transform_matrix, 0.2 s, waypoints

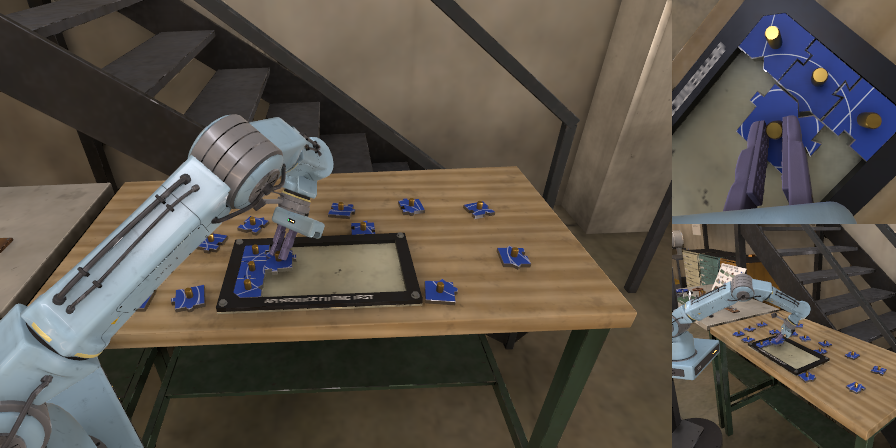R 547 142 54, -60 -12 -79, -21 98 1, 13. Base. Camera 178 -485 594, 54 63 -56, 75 -66 -3
matrix: -0.775 -0.210 -0.596 0.547 -0.171 0.978 -0.122 0.142 0.608 0.007 -0.794 0.054; gripper: 0.013
base: 0.000 0.000 0.000

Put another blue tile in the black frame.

matrix: -0.778 -0.195 -0.597 0.548 -0.159 0.981 -0.112 0.142 0.608 0.008 -0.794 0.049; gripper: 0.000
